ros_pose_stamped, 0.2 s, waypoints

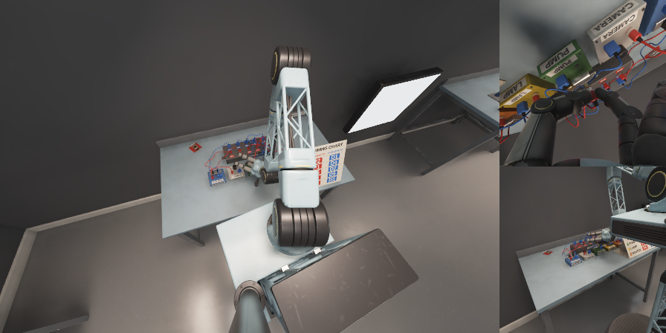R 527 -83 967, 72 -1 -70, 46 76 46, 5, tips 0 4 164, 30 126 156, 0 32 181, -30 126 156. Camera 3 176 1883, 49 -21 -85, -40 -92 0
pose: {position: {x: 0.5266, y: -0.0833, z: 0.9667}, orientation: {x: 0.319, y: 0.864, z: 0.129, w: 0.367}}
gripper: {position: 0.0049}
thumb: {thumb_x: 0.0000, thumb_y: 0.0038, thumb_z: 0.1644}
index: {index_x: 0.0303, index_y: 0.1258, index_z: 0.1560}
middle: {middle_x: 0.0000, middle_y: 0.0320, middle_z: 0.1807}
ring: {ring_x: -0.0303, ring_y: 0.1257, ring_z: 0.1561}

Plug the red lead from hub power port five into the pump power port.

pose: {position: {x: 0.5239, y: -0.0822, z: 0.9576}, orientation: {x: 0.318, y: 0.864, z: 0.129, w: 0.367}}
gripper: {position: 0.0000}
thumb: {thumb_x: 0.0000, thumb_y: 0.0069, thumb_z: 0.1627}
index: {index_x: 0.0303, index_y: 0.1276, index_z: 0.1539}
middle: {middle_x: 0.0000, middle_y: 0.0214, middle_z: 0.1784}
ring: {ring_x: -0.0303, ring_y: 0.1272, ring_z: 0.1544}
